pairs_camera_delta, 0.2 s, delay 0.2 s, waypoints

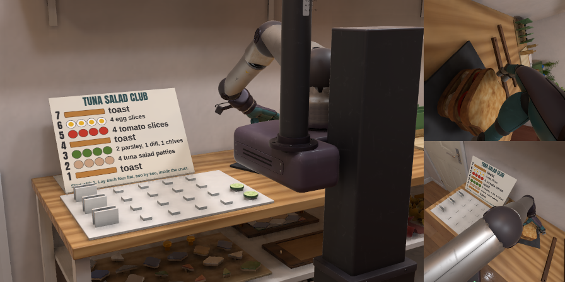R 203 -2 1826, 40 91 -10, 63 -20 75, 96, tips 20 -22 117, 22 113 119, 4 111 120, -13 128 107, -30 123 86. Base. Camera 529, -1 -97 -24

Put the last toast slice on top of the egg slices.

position x=+1 y=-67 z=-18 thumb thumb_x=-4 thumb_y=-4 thumb_z=-2 index index_x=-1 index_y=+6 index_z=-3 middle middle_x=+0 middle_y=+9 middle_z=-3 ring ring_x=+0 ring_y=-7 ring_z=+5 little little_x=+1 little_y=-5 little_z=+5 | base forward=+0 left=+0 turn_left=+0.0
